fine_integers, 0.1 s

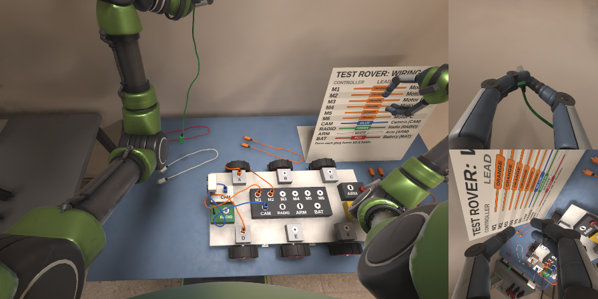R 529 -504 1167, 39 24 -89, -80 -39 -45, 24, tips 0 -22 145, 12 20 147, -12 20 146. L 681 1 1434, 69 -72 11, -5 -20 -98, 1, tips 0 12 145, 12 2 143, -12 -14 147. Base. Head -1 60. Camera 101 -4 1647, 50 -1 -87, -3 -100 0
52944,-50353,116682,-23058,14179,-2978,2447,0,-2157,14528,1152,1983,14684,-1152,2017,14632,68125,109,143404,-8297,16485,-19769,107,0,1218,14480,1151,220,14266,-1152,-1418,14679,0,0,0,-260,10473

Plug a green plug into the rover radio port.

52943,-50322,116694,-23067,14183,-2973,2426,0,-2137,14521,1151,1969,14688,-1152,2027,14627,68028,144,144800,-8242,16276,-19799,0,0,387,14176,1152,237,14300,-1152,-46,14091,6,-6,-2,-262,10473
